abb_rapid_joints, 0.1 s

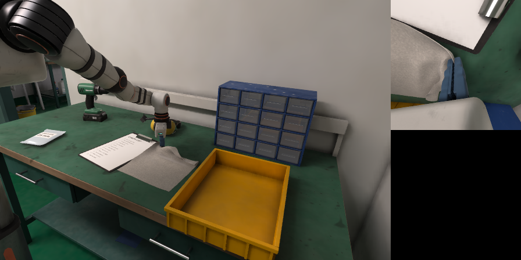R joints 49 -8 19 -6 -68 67, 528 -153 852, 2 0 -100, 86 51 2, 2. Torso joints 914. Camera -260 -701 1329, 83 40 -39, 45 -89 4
MoveAbsJ [49.2,-7.9,18.9,-5.5,-67.5,67.2], vmax, fine, tool0;
g_MoveTo 1.7;
Set_torso [914.1];

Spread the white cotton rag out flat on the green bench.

MoveAbsJ [51.2,-8.1,14.8,-5.2,-64.5,67.0], vmax, fine, tool0;
g_MoveTo 0.0;
